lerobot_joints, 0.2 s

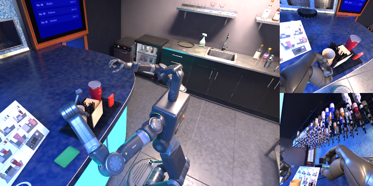R joints 94 42 -75 106 7 0 123, 468 34 380, 9 96 -26, 56 17 81, 28, tips 15 25 124, 24 68 125, 6 68 125, -10 40 66, -21 39 59. L joints 125 85 -88 92 117 -90 40, 371 406 271, -13 -65 -75, -97 -10 24, 31, tips 15 -23 125, 24 -69 126, 7 -70 126, -10 -42 57, -22 -41 52. Torso joints 396. Base. Camera -227 844 948, 39 -71 -59, -85 -52 7
{"right_j1.pos": 94.1, "right_j2.pos": 42.5, "right_j3.pos": -74.7, "right_j4.pos": 106.1, "right_j5.pos": 7.4, "right_j6.pos": -0.4, "right_j7.pos": 123.5, "right_grip.pos": 29, "right_thumb_x.pos": 15.1, "right_thumb_y.pos": 25.1, "right_thumb_z.pos": 124.1, "right_index_x.pos": 23.6, "right_index_y.pos": 68.4, "right_index_z.pos": 125.3, "right_middle_x.pos": 6.4, "right_middle_y.pos": 68.5, "right_middle_z.pos": 125.2, "right_ring_x.pos": -9.9, "right_ring_y.pos": 40.1, "right_ring_z.pos": 66.4, "right_little_x.pos": -21.5, "right_little_y.pos": 39.5, "right_little_z.pos": 59.1, "left_j1.pos": 124.7, "left_j2.pos": 85.4, "left_j3.pos": -88.1, "left_j4.pos": 92.3, "left_j5.pos": 117.4, "left_j6.pos": -90.2, "left_j7.pos": 39.5, "left_grip.pos": 33, "left_thumb_x.pos": 15.4, "left_thumb_y.pos": -23.1, "left_thumb_z.pos": 124.6, "left_index_x.pos": 23.8, "left_index_y.pos": -69.0, "left_index_z.pos": 125.5, "left_middle_x.pos": 6.7, "left_middle_y.pos": -70.1, "left_middle_z.pos": 125.7, "left_ring_x.pos": -9.9, "left_ring_y.pos": -42.5, "left_ring_z.pos": 57.2, "left_little_x.pos": -21.9, "left_little_y.pos": -41.5, "left_little_z.pos": 51.9, "t1.pos": 396.2, "forward.pos": 0.0, "left.pos": 0.0, "turn_left.pos": 0.0}

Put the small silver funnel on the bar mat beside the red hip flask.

{"right_j1.pos": 91.6, "right_j2.pos": 39.3, "right_j3.pos": -69.6, "right_j4.pos": 104.9, "right_j5.pos": 2.9, "right_j6.pos": 0.2, "right_j7.pos": 119.1, "right_grip.pos": 30, "right_thumb_x.pos": 14.9, "right_thumb_y.pos": 24.8, "right_thumb_z.pos": 124.3, "right_index_x.pos": 24.3, "right_index_y.pos": 68.6, "right_index_z.pos": 125.3, "right_middle_x.pos": 6.4, "right_middle_y.pos": 68.5, "right_middle_z.pos": 124.8, "right_ring_x.pos": -9.8, "right_ring_y.pos": 40.0, "right_ring_z.pos": 65.9, "right_little_x.pos": -21.3, "right_little_y.pos": 39.4, "right_little_z.pos": 58.5, "left_j1.pos": 133.3, "left_j2.pos": 83.1, "left_j3.pos": -97.8, "left_j4.pos": 95.4, "left_j5.pos": 125.4, "left_j6.pos": -84.2, "left_j7.pos": 51.2, "left_grip.pos": 17, "left_thumb_x.pos": 15.2, "left_thumb_y.pos": -30.6, "left_thumb_z.pos": 123.2, "left_index_x.pos": 22.9, "left_index_y.pos": -65.8, "left_index_z.pos": 124.4, "left_middle_x.pos": 6.6, "left_middle_y.pos": -65.7, "left_middle_z.pos": 124.5, "left_ring_x.pos": -10.2, "left_ring_y.pos": -41.9, "left_ring_z.pos": 57.5, "left_little_x.pos": -21.2, "left_little_y.pos": -40.6, "left_little_z.pos": 52.6, "t1.pos": 395.5, "forward.pos": 0.0, "left.pos": 0.0, "turn_left.pos": 0.0}
